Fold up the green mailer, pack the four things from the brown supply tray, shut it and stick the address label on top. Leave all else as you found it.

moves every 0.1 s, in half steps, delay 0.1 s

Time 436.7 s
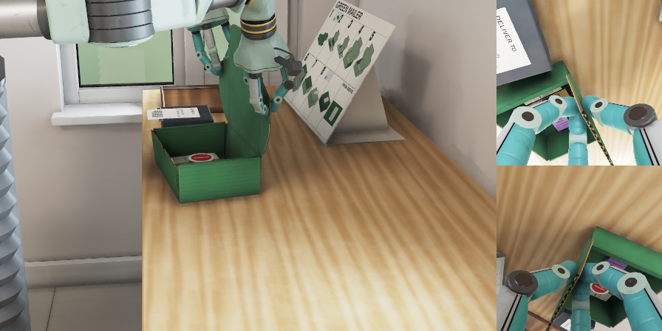C520 R509593596510595531401513491001t500490647i506504646m494505646e456539526 L486594670525594479587487547000t500511646i506496646m495495647e404547701

R480496498500524500500 L482496490500476502500e492488507
R478496499500524502500e497484495 L480496489500476502500
R478498499500526502500 L480496489500474500500
R477496501502526502500 L480496487500474500500
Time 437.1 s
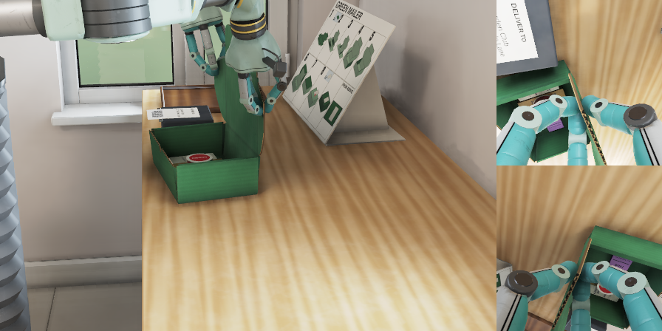C520 R507594596513595529401513505000t500490647i506504646m495505646e455537523 L484594669527595483580488559000t500511646i507497646m496495646e402545704

R477498501502528500500 L482496488498472500500
R479498502502528500500 L483496486498472500500
R481498502502528500500 L485496484496472499500
R481498504502526502500 L485496482496474501500
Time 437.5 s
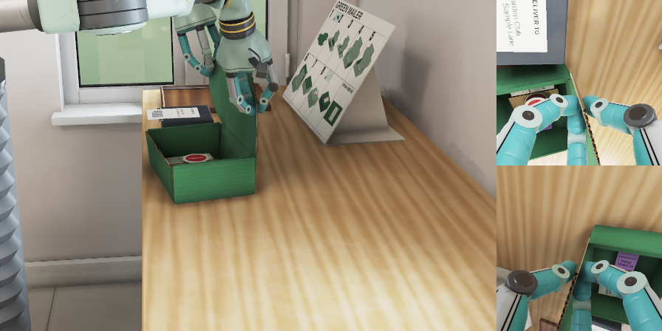C520 R504593595518595527403512521000t500490647i507503646m495506646e454534520 L481594668529595487569488571000t500511646i507498646m496495646e400543706

R480496506503526503500 L487498485496474501500
R478498507503526503500 L489498485496474501500
R480498508503524503500 L489498483496476499500
R479500510503524503500 L488496481496476499500
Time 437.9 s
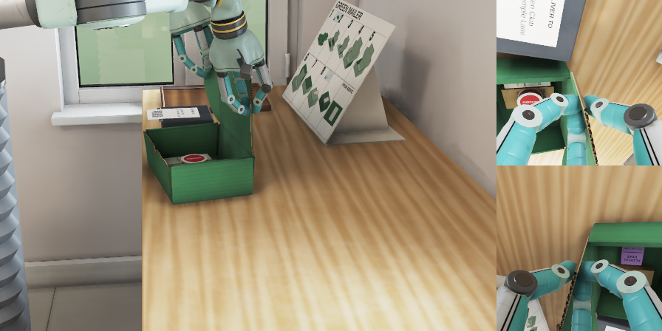C520 R501594595521595525407511536000t500490647i507503646m496506646e454532519 L479594667531595490558490581000t500511647i508499646m497495646e399542706

R481500510504522501500 L488496479496478499500
R481500510504520501500 L490498479496480499500
R484500509506518501500 L492498482496482499500
R486500507504516501500 L493500484496484499500
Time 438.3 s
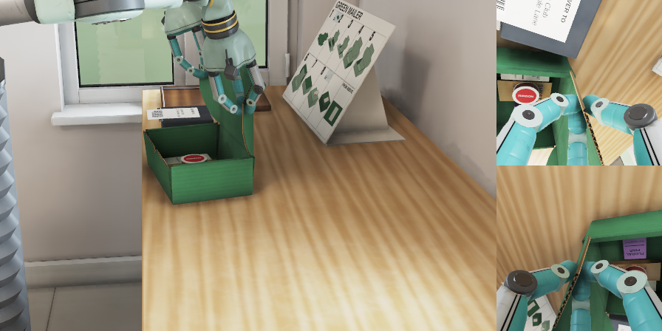C520 R499594596523594524413509548000t500490647i507503646m495505646e453530519 L478594665532594492546491588000t500512647i508499646m497496646e398541707

R489500506504516501500 L495498485496486499500
R489500506502512500500 L495498487496488499500
R490500506502508502500
hold
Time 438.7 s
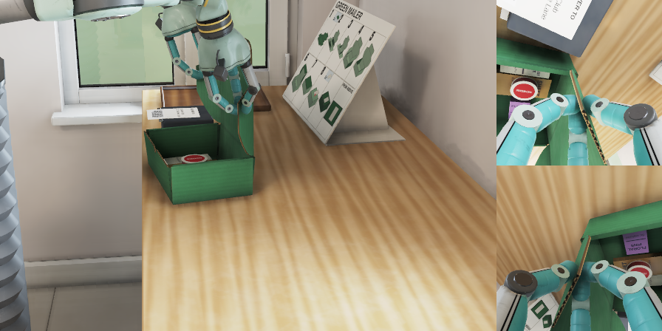C520 R498594597525594523417508555000t500490647i506503646m495505646e453529519 L477594664533594493539493592000t500512647i507499646m497496646e398540707

hold
L499498494500500500500
hold
hold
hold
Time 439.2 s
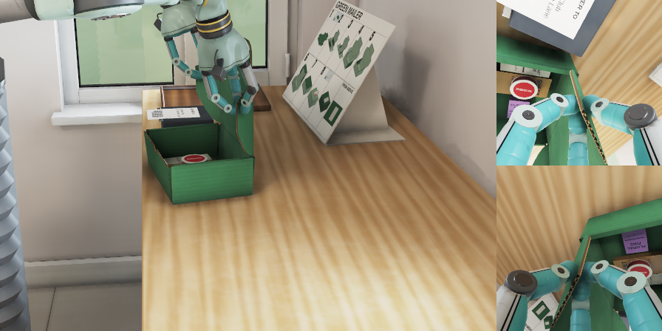C520 R497594597525594523418508557000t500490647i506503646m495505646e453529519 L477594663533594494537493593000t500512647i507498646m497496646e399540707

R495500505502502500500 L499498494498498500500
R492500507502508500500 L498498491498492500500
R490500508502512500500 L496498489498488500500
R490500510502516500500 L497498487498484500500
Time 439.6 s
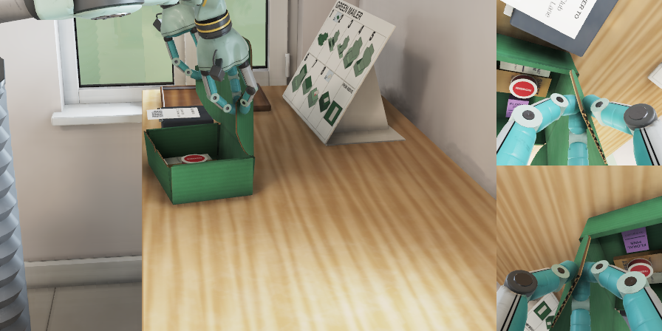C520 R497594597525594523419507559000t500490647i506503646m495505646e453529519 L476594663533594494535493594000t500512647i507498646m497496646e399539706

R490500510504518501500 L497498487496482499500
R488500510504520501500 L497498485496480499500
R488500510504520501500e500488516 L498500483496480499500
R487500512504522501500 L498500481496478499500
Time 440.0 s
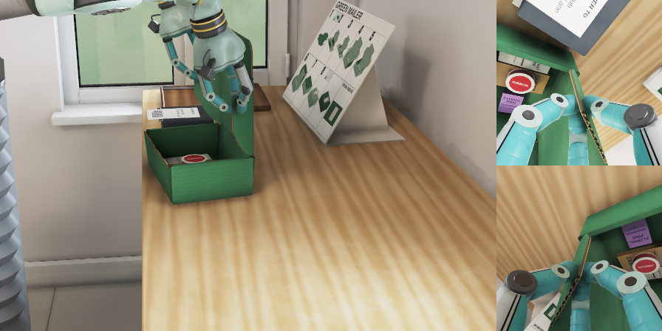C520 R496594598527594522426506567000t500490647i506503646m495505646e453527520 L476594662534594496524495597000t500512647i507498646m497496646e399538706

R489502512504524501500 L498500481496476499500
R489502512503526503500 L498500481496474499500
R489502512503526503500 L500500482496474499500
R491502514505528503500 L500500482496472499500
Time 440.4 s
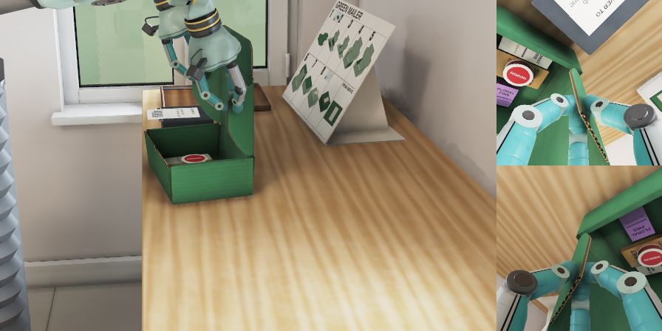C520 R494594599530594519437504577000t500490647i506503646m495504646e453524523 L476594659535594500510497599000t500512647i507498646m496497646e400537704

R491502514506528501500 L500502482496472499500
R490502516504530499500 L500502480497470497500
R490504516502530498500 L500502480497470497500
R490504516502532498500 L500504482498470498500
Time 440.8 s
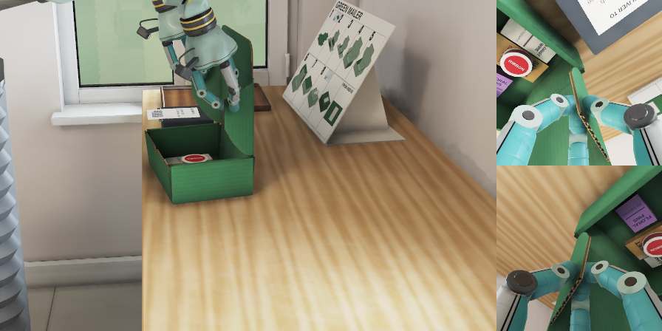C520 R493594601532593517451502587000t500490647i506503646m495504646e452522526 L476594657536593504493499600000t500511647i507498646m496497646e402535702

R492504517502532498500 L502504482498470498500
R492504517502532498500 L502504482498468498500
R493504515504530499500 L501502484498468498500
R493504515504530499500 L501502484498470498500
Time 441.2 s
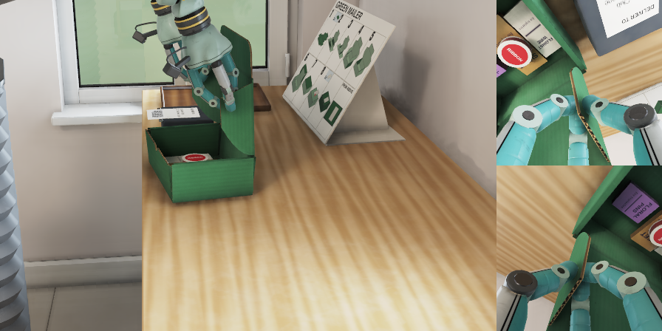C520 R492594603536593511468501595000t500490647i506503646m495504646e452519531 L476594655536593509475500597000t500511647i507498646m496497646e405532699

R495502515504528499500 L501502484498472498500
R493502515502526498500 L501502484499474496500
R494504511503520497500 L501502488499478496500
R492506508503514495500 L498504491501486494500
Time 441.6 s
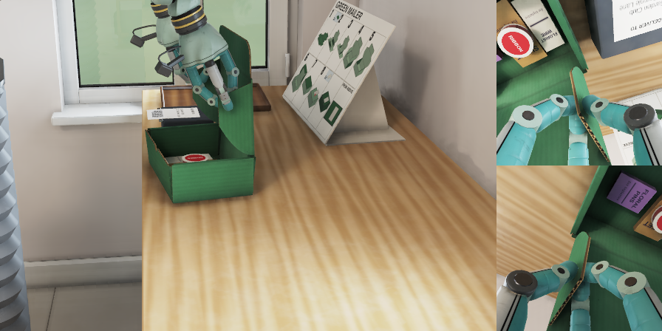C520 R491594605538592507484499599000t500490647i506503646m495505646e452517536 L476594653536592515459501591000t500511647i507498646m496497646e407530695

R493506505504506493500 L495506493502494492500
R491508502504502493500 L493508494502498492500
R491508502502500492500 L493508496502500492500
R492508500502500492500 L493508496502500492500
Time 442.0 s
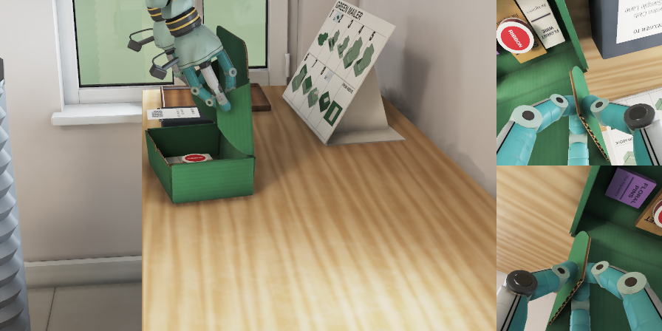C520 R490595606542590507488498599000t500490647i506504646m495504646e451516537 L476595652539591517455503589000t500511647i507498646m496496646e407529694

R494508501502500492500 L493508496
R494506499 L495506497503502495500
R496506499501498496500
R498504500
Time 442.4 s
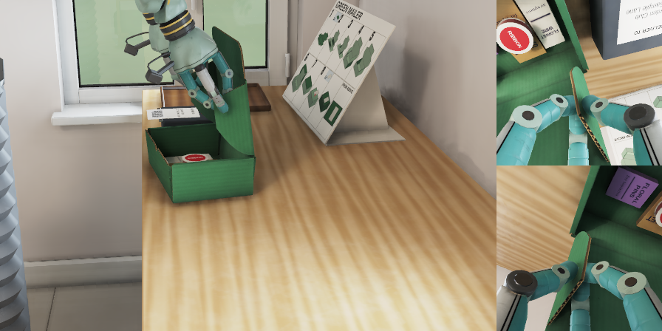C520 R489595606546589508489497599000t500490647i506504646m495504646e451516537 L475595651542589518455503589000t500511647i507498646m496496646e407529695

L500504498500500500500
hold
hold
hold
R498506500502500498500 L498506498500502498500
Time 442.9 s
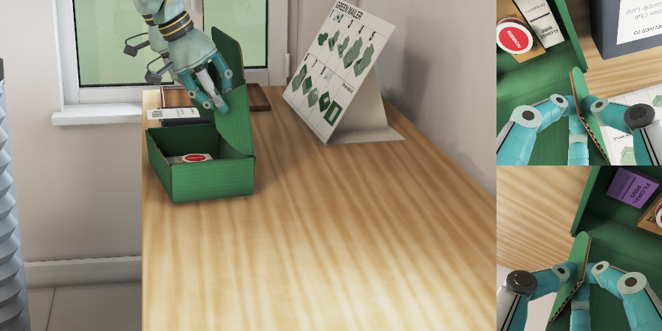C520 R489595606546588508488497599000t500490647i506504646m495504646e451516537 L475596651543589519455503589000t500511647i507498646m496496646e407529695

R496508499503500495500 L497506497501502494500
R492510498504500493500 L493510496502502490500
R490512498502498490500 L491510496503500488500e500504502
R490514498503498488500 L491512496505500489500
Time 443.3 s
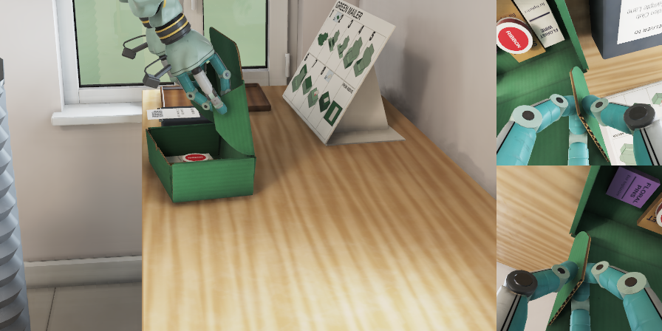C520 R488596605549587509488496599000t500490647i506504646m495504646e451516536 L474596651546587519455504589000t500511647i507498646m496496646e407530695

R488514497503498486500 L491512496505500487500
R488518497503500484500 L491516496505500487500
R488518497505500485500 L489518495505502485500
R488518497506500483500 L487516495506502483500
